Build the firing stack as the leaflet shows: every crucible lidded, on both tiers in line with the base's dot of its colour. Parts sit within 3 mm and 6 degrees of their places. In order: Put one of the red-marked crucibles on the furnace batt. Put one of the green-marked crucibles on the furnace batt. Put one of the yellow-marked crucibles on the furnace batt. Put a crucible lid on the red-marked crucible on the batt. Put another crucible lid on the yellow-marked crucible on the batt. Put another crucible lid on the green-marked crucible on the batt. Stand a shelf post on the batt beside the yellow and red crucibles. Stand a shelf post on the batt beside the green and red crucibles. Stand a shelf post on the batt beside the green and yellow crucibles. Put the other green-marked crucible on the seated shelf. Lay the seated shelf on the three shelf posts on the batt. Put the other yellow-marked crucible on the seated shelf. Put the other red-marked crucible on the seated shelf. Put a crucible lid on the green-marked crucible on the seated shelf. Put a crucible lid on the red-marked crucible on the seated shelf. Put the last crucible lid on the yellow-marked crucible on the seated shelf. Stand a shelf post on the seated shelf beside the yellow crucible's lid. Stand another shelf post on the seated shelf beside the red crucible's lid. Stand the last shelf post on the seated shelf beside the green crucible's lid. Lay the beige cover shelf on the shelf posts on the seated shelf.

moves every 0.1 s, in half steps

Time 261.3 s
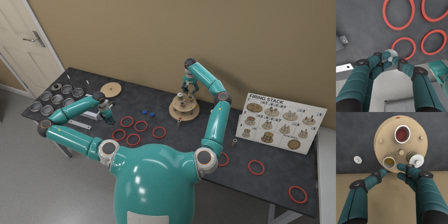C552 R527759494502600502407502537022t500480645i512519647m488519647e560710430 L395775449503600497580496440002t500509645i512489647m488493646e341711394

R591516476497500500500 L595462526e539482583
R591522476 L598466525e547474582
R589528476497500497500 L599470526
R586536477 L599476526
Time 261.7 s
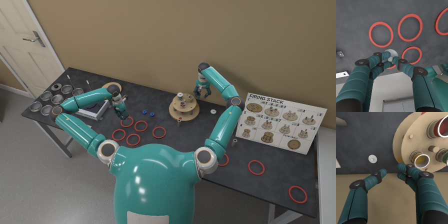C552 R546765489503600500407503536022t500480645i512519647m488519647e575712423 L417768454503600497580496440002t500509645i512489647m488493646e351707412

R583544480 L601478528
R576554482498500499500e544518471 L601480528
R568562483e538518472 L601484528
R555568486498500499500e530524478 L601486528
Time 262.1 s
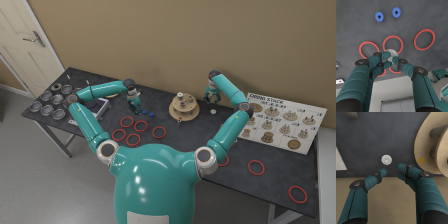C552 R563777485504600499407504536022t500480645i512519647m488519647e585716416 L439764460503600497580496440002t500509645i512489647m488493646e368703429

R543570488e523526485 L601488528
R526564493 L602488526
R513552497 L602490526e593490541
R504530498 L601492528e596490534
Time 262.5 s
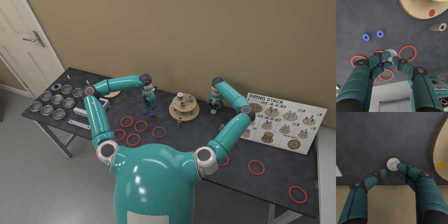C552 R568790483504600499407504536022t500480645i512519647m488519647e589722414 L462761466503600497580496440002t500509645i512489647m488493646e388701440

L601492528
L599496526
L601496528
L604498527
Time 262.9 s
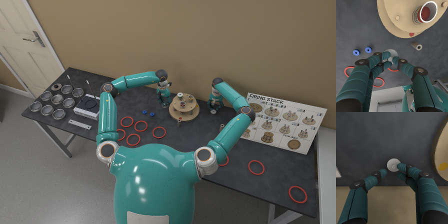C552 R568790483504600499407504536022t500480645i512519647m488519647e589722414 L484760472503600496580495440002t500509645i512489647m488493646e411702446

L602498526
L599500526
L592500526
L576500520
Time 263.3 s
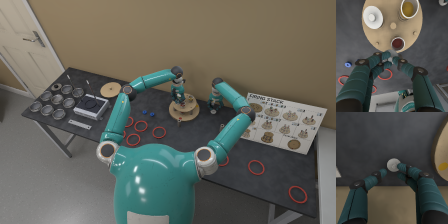C552 R568790483504600499407504536022t500480645i512519647m488519647e589722414 L505760478503600496580495440002t500509645i512489647m488493646e435706445

L557500515503500500500
L531498510
L510498503
hold
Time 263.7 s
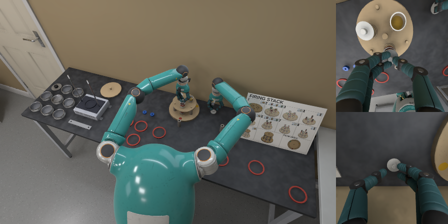C552 R568790483504600499407504536022t500480645i512519647m488519647e589722414 L511760479503600497580496440002t500509645i512489647m488493646e446708442

hold
R499510502497500500500t500504500i500496500m500496500 L499510502503500500500
R497518500t500502499i500497499m500498499 L497520503504500498500
R497526500t500502499m500498499 L497520503
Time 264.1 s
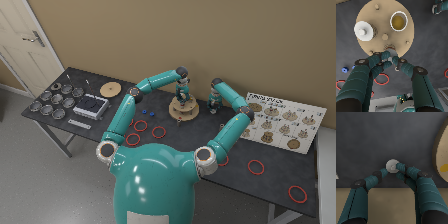C552 R567793483504600497407505536017t500482645i512516646m488517646e588723415 L511763480504600499580496440002t500509645i512489647m488493646e444709443

R500526500t500501500m500499500 L499512502
R500518500t500501500i500499500m500499500 L500510500
Rt500501500 L500510500
Ri500499500m500499500 L500508500
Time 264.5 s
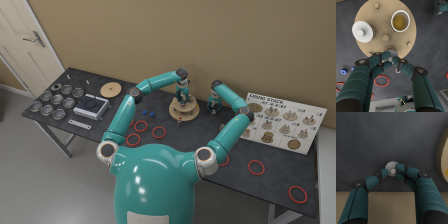C552 R567796483504600498407505536016t500483645i512515646m488516646e588725415 L511765480504600499580496440001t500509645i512489647m488493646e444710443

R500500500
hold
Rt500501501
Rt500501500m500499500
Rt500504500i500496500m500496500 L500500500t500500499i500501500m500498500
R500502500t500504500 L500498500t500505500i500497500m500494500
Rt500504500m500496500 Lt500508500i500495500m500491500
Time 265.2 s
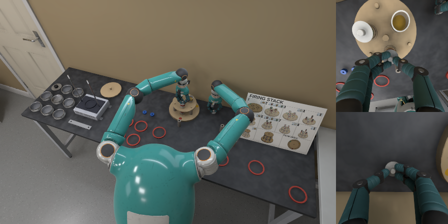C552 R567796483504600498407505536009t500486645i512513646m488513646e588725415 L511765480504600499580496440004t500511645i512488647m488491646e444710443

Rt500504500i500496500m500496500 Li500495500m500492500
Rt500504500i500496500m500496500
Rt500499500i500496500m500496500
Ri500501500m500496500
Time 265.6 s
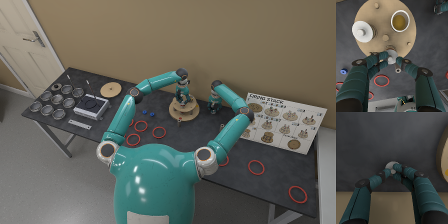C552 R567796483504600498407505536003t500489646i512510646m488509646e588725415 L511764480504600499580496440017t500517645i512484647m488484646e444710443

Ri500501500m500496500
Rt500503500i500499500m500500499
hold
Rt500503499m500501500
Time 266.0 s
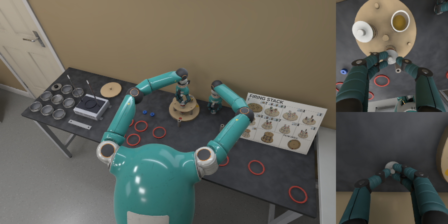C552 R567796483504600498407505536003t500488646i512509646m488507646e588725415 L511764480504600499580496440017t500517645i512484647m488483646e444710443

hold
Ri500498499m500499500
hold
R500498500 L500498500
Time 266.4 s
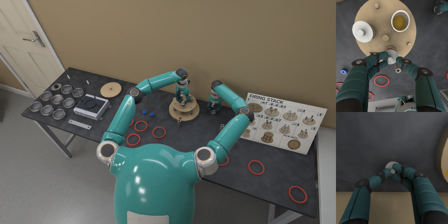C552 R567796483504600498407505536003t500489645i512509646m488507646e588725415 L511764480504600499580496440017t500517645i512484647m488483646e444710443

R500480500 L500486500
R499456502 L498472496t500505500i500495500m500496500
R493436502 L483468476t500510500i500490500m500491500e474464500
R485424503 L465470451500500503500e443454503
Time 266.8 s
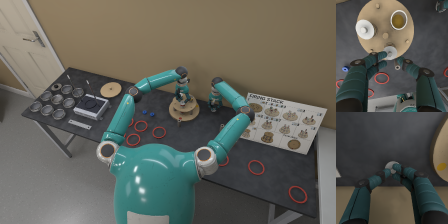C552 R567788483504600498407505536003t500489645i512509646m488507646e588722415 L509760478504600499580496440025t500522645i512479647m488480646e442706443

R467418506 L450482431
R451420509 L444498423i500498500
R437428514e460466527 L442512422499500502500
R428440516e453468529 L445520422
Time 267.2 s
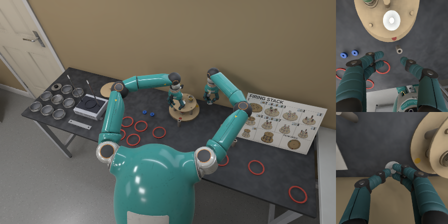C552 R557771486504600498407505536003t500489645i512509646m488507646e582715418 L498759462503600500580498440036t500527645i512474647m488475646e424699444

R418452519 L446528423499500502500
R412462519 L448538427499500502500
R412474519 L455550438497500503500
R417484520 L465558448
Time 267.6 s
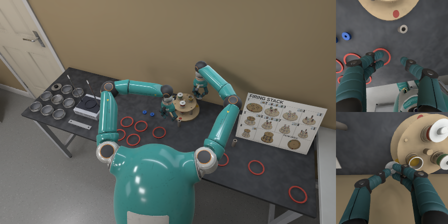C552 R538762490504600498407505536003t500489645i512509646m488507646e570711426 L487767446501600500580499440036t500527645i512474647m488474646e412698444

R431494516 L476558466499500502500
R444498512e458494517 L487550481e499512504
R469498506 L496530492e503506503
L500508497
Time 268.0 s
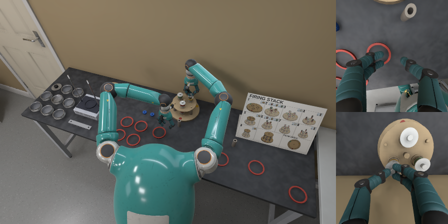C552 R526761493504600497407505536003t500489645i512509646m488507646e561710430 L483777441501600500580500440036t500527645i512474647m488474646e411701445

hold
hold
R500512503503500505500
R502524504505500507500
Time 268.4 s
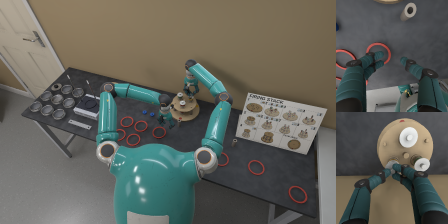C552 R526762493503600499407503536003t500489645i512509646m488507646e562711430 L483777441501600500580499440036t500527645i512474647m488474646e411701445

R504522501503500505500
R502512501
R500510500
R500510500
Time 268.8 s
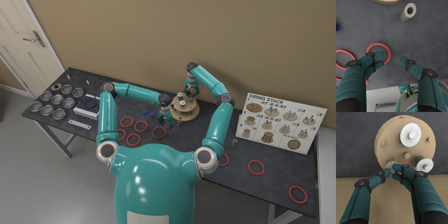C552 R527766493500600500407500536003t500489645i512509646m488507646e564713429 L483777441501600500580499440036t500527645i512474647m488474646e411701445

R500506500
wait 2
Rt500501500i500499500
R500500500t500500501i500500501m500499500
Rt500498500i500502500m500502500
Rt500497500i500503500m500503500
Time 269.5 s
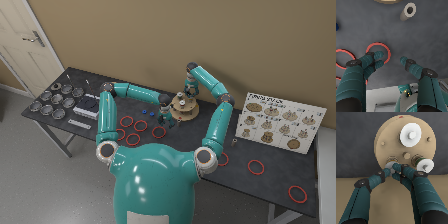C552 R527766493500600500407500536004t500488645i512510647m488508646e564713429 L483777441501600500580499440036t500527645i512474647m488474646e411701445

Rt500495500i500505500m500505500
Rt500494500i500506500m500507500
R500500500t500494500i500506500
Rt500497500i500505500
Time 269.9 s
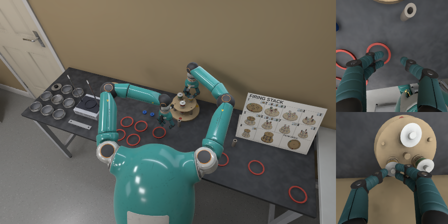C552 R527766493500600500407500536017t500482645i512516646m488515646e564713429 L483777441501600500580499440036t500527645i512474647m488474646e411701445

R500498500 L502500501
R500486500t500501500m500501500 L515498510
R504472495t500496500i500505500m500507500 L532496521
R522468476t500491500i500508500m500510500 L548498533
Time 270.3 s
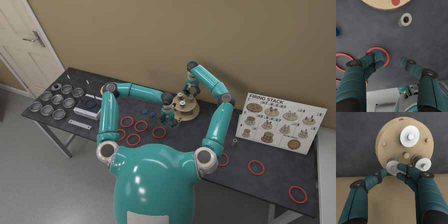C552 R527762492500600500407500536023t500480645i512520646m488519646e564712429 L488777444500600500580499440036t500527645i512474647m488474646e414702446

R544472456t500492500 L560500541502500501500
R561482441e573484454 L564504542
R567494433e578488445 L563508540
R568502432e577492436 L548514533
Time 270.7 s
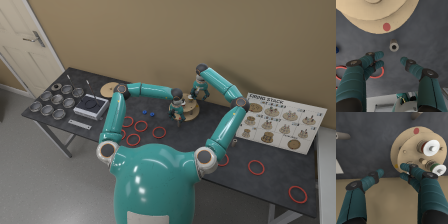C552 R540759479500600501407500536035t500473645i512526646m488525646e579709419 L501778453500600500580500440036t500527645i512474647m488474646e427705446

R568508432 L531518522
R568510432 L516512513
R567514430
R567520430
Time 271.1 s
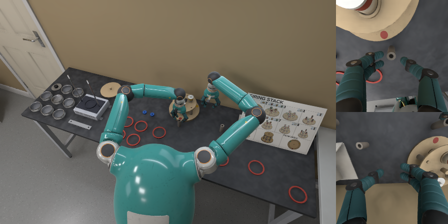C552 R555762463500600501407500536036t500473645i512526646m488525646e594709403 L504780456500600500580500440036t500527645i512474647m488474646e432708446

R566526435
R564534436
R562540437
R555548444
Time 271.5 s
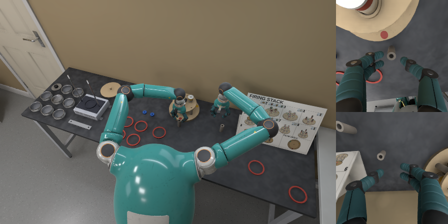C552 R569770449500600501407500536036t500473645i512526646m488525646e605711386 L504780456500600500580500440036t500527645i512474647m488474646e431708446

R545554454
R531554468
R518548484
R507530495
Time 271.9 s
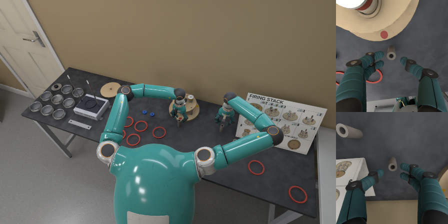C552 R575781443500600500407500536036t500473645i512526646m488525646e608713377 L504780456500600500580500440036t500527645i512474647m488474646e431708446

R501510498
hold
hold
R498518499t500504500i500496500m500497500 L503518500t500496500i500504500m500503500
R498534499t500502500i500498500m500499500 L503536500500502500500t500497499i500502499m500501500
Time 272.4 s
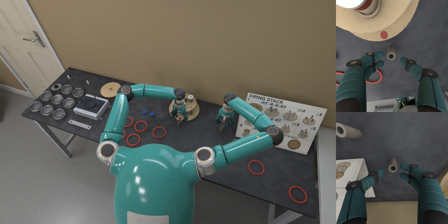C552 R575783443500600500407500536034t500474645i512525646m488525646e608714377 L504781456500600500580500440035t500527645i512475647m488475646e432709447

R498538499499500502500t500505499i500496499m500497500 L502540501t500495499i500505499m500504500
R500530500t500506500i500494500m500494500 L500532500t500494500i500507500m500506500
R500518500i500496500m500495500e499494502 L500520500t500497500i500501500m500502500
R500508500t500502500i500498500m500498500e499494502 Lt500497500i500502500m500502500
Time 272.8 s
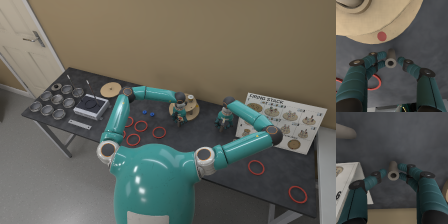C552 R575789443500600499407500536023t500480645i512520646m488520646e608715379 L504788456500600500580500440024t500520645i512480646m488480646e433713447

Rt500502500i500498500m500498500 Lt500498500i500503500m500502500
Rt500504500i500496500m500496500 Lt500497500m500504500
Lt500497500i500504500m500504500
Rt500504500i500496500m500496500 Lt500497500i500504500m500504500
